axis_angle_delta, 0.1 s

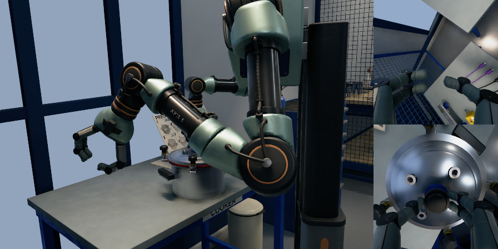R 303 -342 207, 0 0 -100, -99 17 0, 40, tips 0 -29 146, 12 28 147, -12 29 147. L 438 281 319, 58 0 -81, -81 0 -58, 25, tips 0 22 130, 12 -20 131, -12 -20 130. Base. Camera 68 954 556, 20 -96 -20, -98 -20 -4

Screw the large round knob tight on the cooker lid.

right position: -0.1 -0.1 0.0; rotation: -0.02 0.00 -1.00 28.5; gripper: 2.5; thumb: 0.0 0.4 -0.1; index: 0.0 -0.3 -0.1; middle: 0.0 -0.3 -0.1
left position: 0.0 0.0 0.0; thumb: 0.0 0.1 0.0; index: 0.0 0.0 0.0; middle: 0.0 0.0 0.0
base: 0.0 0.0 0.0
